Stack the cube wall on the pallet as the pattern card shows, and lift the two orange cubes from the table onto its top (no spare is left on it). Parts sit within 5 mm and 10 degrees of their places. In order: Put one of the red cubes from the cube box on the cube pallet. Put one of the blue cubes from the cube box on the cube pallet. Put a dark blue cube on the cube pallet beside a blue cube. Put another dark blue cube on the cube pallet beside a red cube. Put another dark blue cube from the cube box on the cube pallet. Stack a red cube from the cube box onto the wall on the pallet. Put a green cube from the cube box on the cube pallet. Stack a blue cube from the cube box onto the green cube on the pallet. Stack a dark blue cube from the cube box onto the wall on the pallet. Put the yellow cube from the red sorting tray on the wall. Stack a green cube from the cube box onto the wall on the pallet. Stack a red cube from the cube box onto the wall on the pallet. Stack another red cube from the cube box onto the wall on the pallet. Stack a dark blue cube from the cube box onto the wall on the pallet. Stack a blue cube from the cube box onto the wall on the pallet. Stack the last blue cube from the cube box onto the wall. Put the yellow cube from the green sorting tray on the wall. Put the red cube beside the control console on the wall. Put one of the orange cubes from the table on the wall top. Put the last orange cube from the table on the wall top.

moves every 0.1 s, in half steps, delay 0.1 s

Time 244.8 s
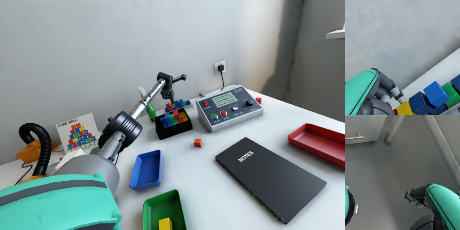C529 R561651165476594477567533566096t515488623i521606624m504606625r487607622l472604602e573524118 L478579431495600508520509402011t516472624i516437625m506455563r490457556l478458551e446546328 E548515

hold
Lt500494499i500505499
Lt499500500i500501500
Lt500501500i500499500
Lt500502500i500499500
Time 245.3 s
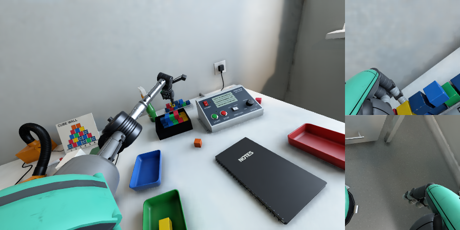C529 R561651165476594477567533566096t515488623i521606624m504606625r487607622l472604602e573524118 L478579431495600508520509402013t515473624i515436625m506455563r490457556l478458551e446546328 E548515

Lt500502500i500498500
Lt500503500i500497500
hold
Li500497500m500501504r500501502l500501501
Lm500501506r500502506l501502505
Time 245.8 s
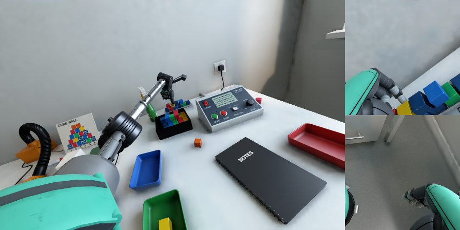C529 R561651165476594477567533566096t515488623i521606624m504606625r487607622l472604602e573524118 L478579431495600508520509402018t515477624i515432625m506455563r490457556l478458551e446546328 E548515

Li500498500m500500507r500501504l500502504
L500496500m500500506r500503504l501501506
L500486500m500500505r500502504l500501504
L500472498l501500504
L500458494m500500502l500500502
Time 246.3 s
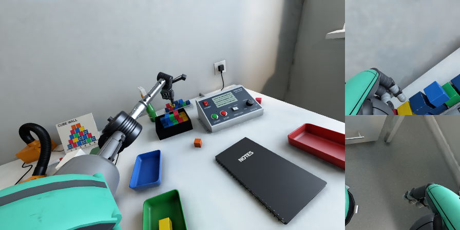C529 R561651164476594477567533566096t515488623i521606624m504606625r487607622l472604602e573524118 L478577431495600508520509402019t515477624i515430625m506457572r490461563l479461558e446545328 E548515

L501456478m500500502r500500502e474484497
L500466454500502498500r500499502l500500501
L495484434500504498500
L493496424498504498500
L494500420498504498500
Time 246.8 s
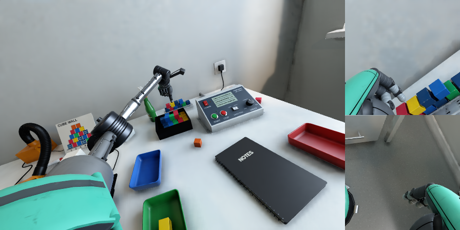C529 R561650164476594477567533566096t515488623i521606624m504606625r487607622l472604602e573524118 L478569421496599509518510402019t515477624i516430625m506457574r490460566l479461560e432544325 E548515

L496500420498504498500
L497500422498504498500
L500498422498504496500
L501500426498504496500
L501504432498504498500
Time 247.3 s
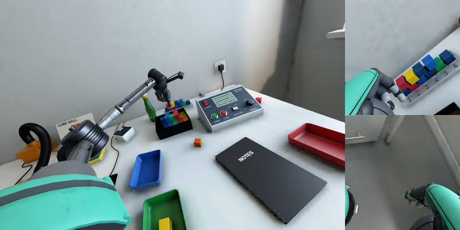C529 R561650164476594477567533566096t515488623i521606624m504606625r487607622l472604602e573524118 L476569402498600510515510402019t515477624i516430625m506457574r490460566l479461560e415541318 E548515

L505508442
L506510456
L505512470
L501510480
L499506488
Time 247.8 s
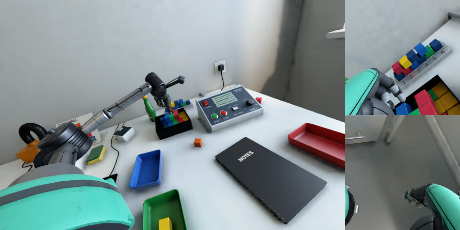C529 R561650164476594477567533566096t515488623i521606624m504606625r487607622l472604602e573524118 L477571391498600509514509401019t515477624i516430625m506457574r490460566l479461560e410538315 E548515

L500502494
hold
hold
hold
L500504500
L500510502
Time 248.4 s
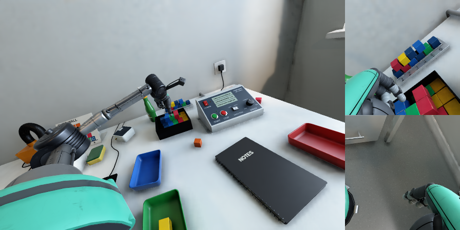C529 R561650164476594477567533566096t515488623i521606624m504606625r487607622l472604602e573524118 L477572389499600509514509401019t515477624i516430625m506457574r490460566l479461560e409538314 E548515

L502516502
L502520502500502500500
L500522500
L498520500
L500514500
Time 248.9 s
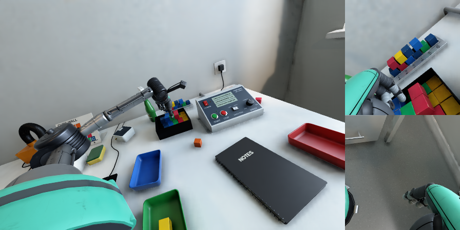C529 R561650164476594477567533566096t515488623i521606624m504606625r487607622l472604602e573524118 L477577389499600509513509401019t515477624i516430625m506457574r490460566l479461560e409538314 E548515

L500510502
hold
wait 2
Lt500498500i500502500
Lt500495500i500504500
hold
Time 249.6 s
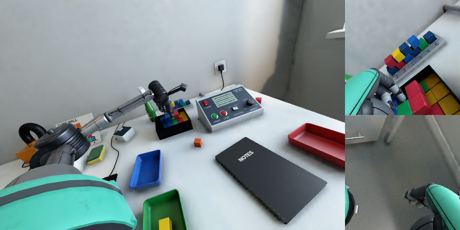C529 R561650164476594477567533566096t515488623i521606624m504606625r487607622l472604602e573524118 L477579390499600509513509401018t515476624i516430625m506457574r490460566l479461560e409538314 E548515

Lt500496500i500504500
Lt500496500i500504500
Lt500499500i500504500
Lt500498499i500503499
Lt500493498i500507498m500500498r500500498l500500498
Lt501487496i501511496m500500497r500500497l501500497
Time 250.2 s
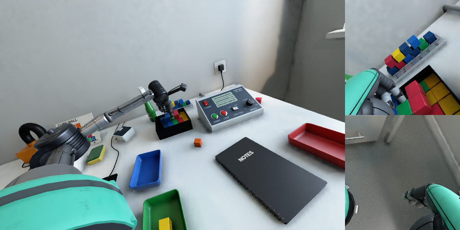C529 R561650164476594477567533566096t515488623i521606624m504606625r487607622l472604602e573524118 L477579390499600509513509401012t515473624i516434625m506457574r490460566l479461560e409538314 E548515

hold
Lt501487497i502511497m500500497r500500497l501499497
Lt501488497m500500497r500500497
L500498500m500500497l500500498
L500492500m500500497r500500497l500500498
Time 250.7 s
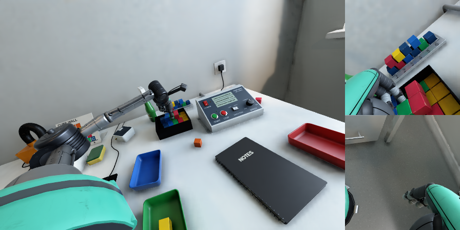C529 R561650164476594477567533566096t515488623i521606624m504606625r487607622l472604602e573524118 L477579390499600509513509401010t515471624i516435625m506457569r490460561l479460555e409538314 E548515

L500482500
L502474500m500500497r500499497l500499498
L502468504
L501460516m500500497r500499498l500499498
L501454532500498500500
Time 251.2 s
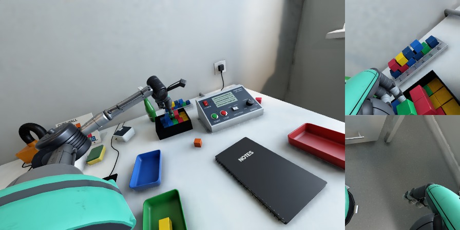C529 R561650164476594477567533566096t515488623i521606624m504606625r487607622l472604602e573524118 L477572391499600509513509401010t515471624i516435625m506457565r490459558l479459553e410539315 E548515

L506460552500496500500
L511472571500496500500m500499498r500499499l500499499
L516484581500496500500e570520541
L518486585502494500500
L516484583502494500500m500499500r499499499
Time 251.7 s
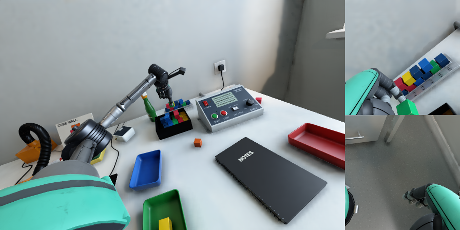C529 R561650164476594477567533566096t515488623i521606624m504606625r487607622l472604602e573524118 L481565408499600508516508402011t515471624i516435625m506456563r490458556l478458551e426544323 E548515

L512486579502494500500
L503492572
L495498566
L491500562
L493500558
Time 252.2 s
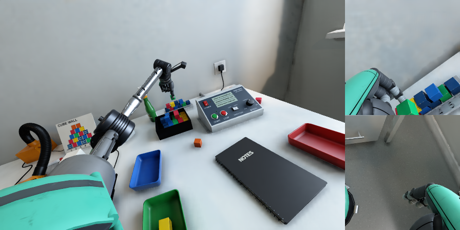C529 R561650164476594477567533566096t515488623i521606624m504606625r487607622l472604602e573524118 L482564425499600507519507402011t515471624i516435625m506455563r490458556l478458551e444542328 E548515

L494506546
L495514532
L493522518
L496526508
L498526500
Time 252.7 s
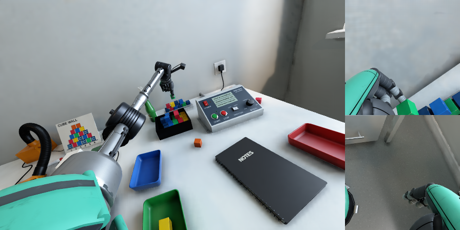C529 R561651164476594477567533566096t515488623i521606624m504606625r487607622l472604602e573524118 L481568432498600508519508402011t515471624i516435625m506455563r490458556l478458551e451541329 E548515

L500522498
L500516498
L498510500
L498506500
hold
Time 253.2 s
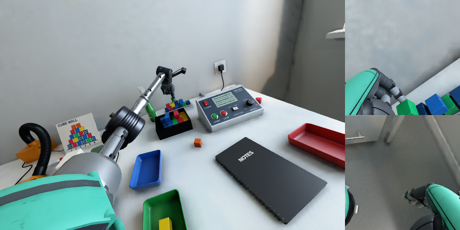C529 R561650164476594477567533566096t515488623i521606624m504606625r487607622l472604602e573524118 L481572432498600508519509402011t515471624i516435625m506455563r490458556l478458551e450543329 E548515

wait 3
L500500500
L498504498498502500500
L498508498
L498508498
L500506500
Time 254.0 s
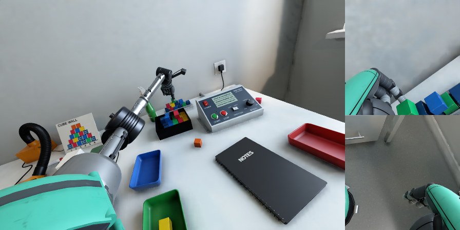C529 R561651164476594477567533566096t515488623i521606624m504606625r487607622l472604602e573524118 L481573432499600508518508402011t515471624i516435625m506455563r490458556l478458551e449544329 E548515

L500506500
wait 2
Lt501494499i501506499
Lt501500500i500501500
Lt500501500i500499500
Lt500502500i500499500
Lt500502500i500498500
Lt500502500i500498500
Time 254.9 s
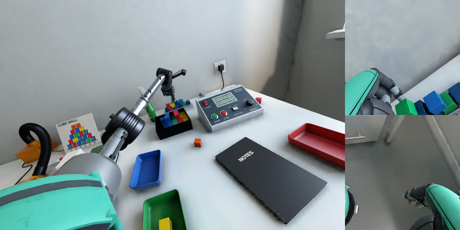C529 R561650164476594477567533566096t515488623i521606624m504606625r487607622l472604602e573524118 L481574432498600508518508402015t515473624i516432625m506455563r490458556l478458551e449544329 E548515

Lt500502500i500498500
Lt500503500m500501504r500500503l501502502
Li500499500m500501506r500501504l500501503
Li500499500r500502507l501502506
L498494500m500500506l500501503
L498486500t500501500i500499500m500500505r500500504
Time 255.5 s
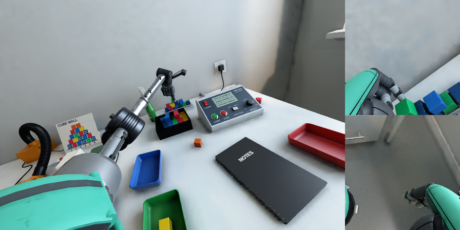C529 R561650164476594477567533566096t515488623i521606624m504606625r487607622l472604602e573524118 L481573432498600508518508402018t515476624i516430625m506456569r490459562l479460556e449544329 E548515

L500472496m500501504r500500502l500501503
L505458488m500500502r500500502l501501503
L505456476502508500500m500500502r500500502
L506468462502520500500r500500502l500500502e440502489
L504488448502532500500l500500501
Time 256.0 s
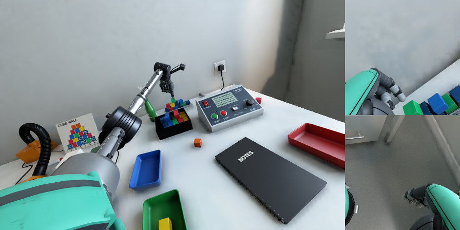C529 R561651165476594477567533566096t515488623i521606624m504606625r487607622l472604602e573524118 L482565428499600509512509401019t515477624i516429625m507456574r490459566l479461559e444543328 E548515

L505498440500538500500
L507504436500542500500
L507506436500544498500
L507506436500544498500
L505502438500544498500
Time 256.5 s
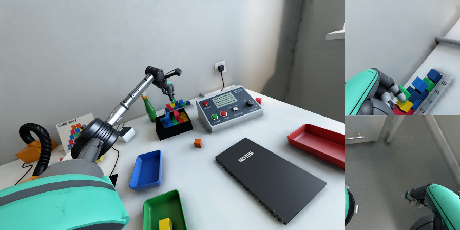C529 R562651165476594477567533566096t515488623i521606624m504606625r487607622l472604602e573525118 L483566413502599511478511403019t515477624i516429625m507456574r490459566l479461560e423544322 E548515

L507502438500544498500
L505504440500542498500
L504504448500542498500
L500504462500542498500
L499504474498544498500
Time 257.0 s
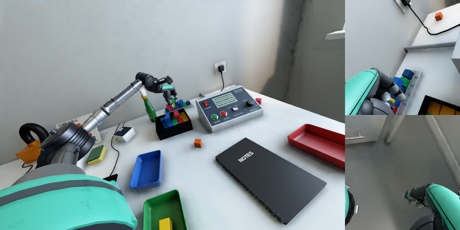C529 R562651165476594477567533566096t515488623i521606624m504606625r487607622l472604602e574525118 L484567400506599510445512417019t515477624i516429625m507456574r490459566l479461560e410538315 E548515

L499506480498544496500
L501506482498544496500
L499506482498542496500
L499506482498542498500
L497508484498542498500
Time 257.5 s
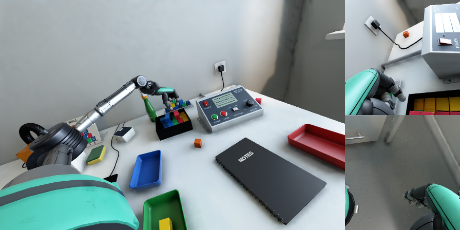C529 R562651165476594477567533566096t515488623i521606624m504606625r487607622l472604602e574525118 L484568395512599506419513443019t515477624i516429625m507456574r490459566l479461560e408537313 E548515

L499508486498542498500
L499506488498542498500
L500508490498540498500
L499514488500536498500
L498518490500530500500
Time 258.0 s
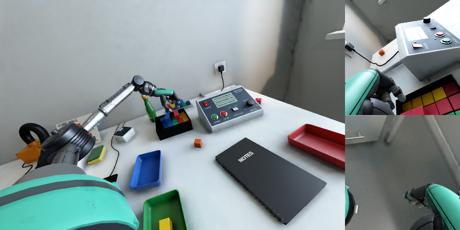C529 R562651165476594477567533566096t515488623i521606624m504606625r487607622l472604602e573525118 L483571391514599500404514474019t515477624i516429625m507456574r490459566l479461560e412540316 E548515

L498514494500522500500
L502508498498514500500
hold
L500502498
hold
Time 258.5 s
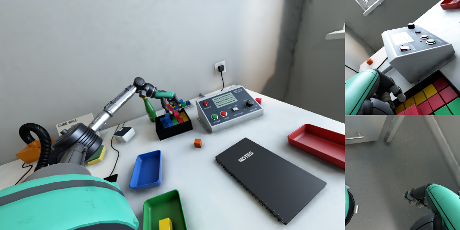C529 R562651165476594477567533566096t515488623i521606624m504606625r487607622l472604602e573525118 L483573390514599498402514485019t515477624i516429625m507456574r490459566l479461560e415542318 E548515

hold
L502504502t500499500i500502500
L502508502t500497500i500503499r500500499
L502512502t500499500i500501500r500501500
L502514502502502500500t500498500i500503500
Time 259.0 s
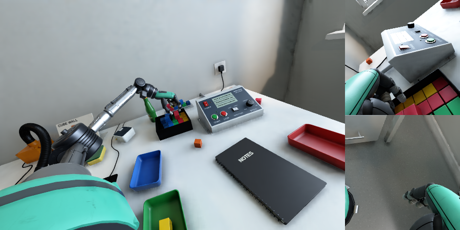C529 R562651165476594477567533566096t515488623i521606624m504606625r487607622l472604602e573525118 L484574390514599498402514485016t515475624i516431625m507456574r490460566l479461560e415543318 E548515

L502516500t500494499i500507499m500500498r500500498l500499498
L502516500500500500500t500499500i500501500m499500500r500499500l501500500
L500514500t500502500i500498500
L500514500i499495501m500500501r500500501l500500501
L498512500t500502501
